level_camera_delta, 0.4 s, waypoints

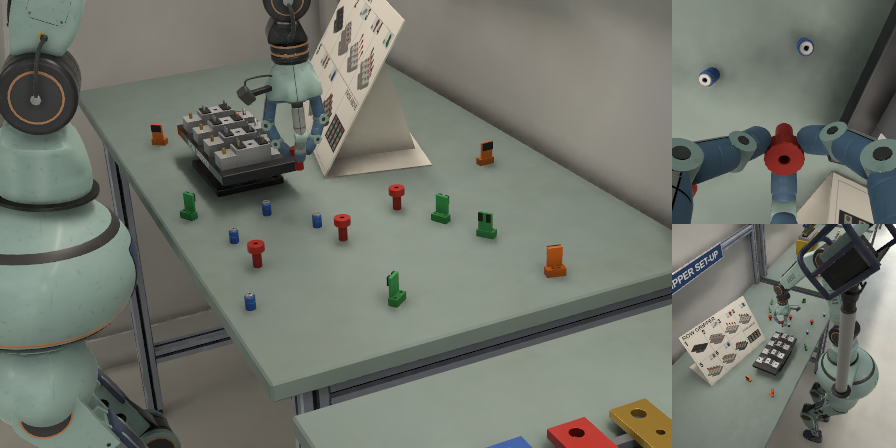R -96 622 1584, 1 100 0, -17 0 99, 20, tips 0 -18 146, 16 9 146, -15 9 146. Base. Camera 724, -3 43 90, 100 6 0

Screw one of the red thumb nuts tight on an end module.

R475462563500442501485t500513495i483491492m517491492 B500500500
